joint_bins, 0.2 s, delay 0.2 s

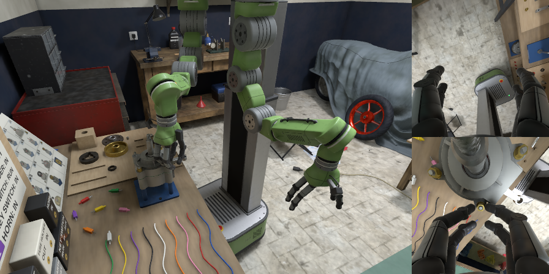R joints -50 33 38 34 131 133 -24, 445 241 162, 0 0 -100, -90 -43 0, 16, tips 18 -16 146, 18 16 147, -18 15 146, -18 -16 146. L joints 85 -12 42 83 60 -148 124, 114 573 70, 0 0 -100, 85 -53 0, 126, tips 18 74 147, 18 -74 147, -18 -74 147, -18 74 147. Torso joints 723. Base. Camera 693 832 645, -47 -71 -52, -83 55 -1

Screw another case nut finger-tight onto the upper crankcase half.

129 118 147 118 130 125 49 31 128 128 128 128 128 128 128 128 128 128 128 128 128 128 128 128 128 128 128 255 128 128 128 128 128 128 128 128 128 128 128 128 128 128 128 128
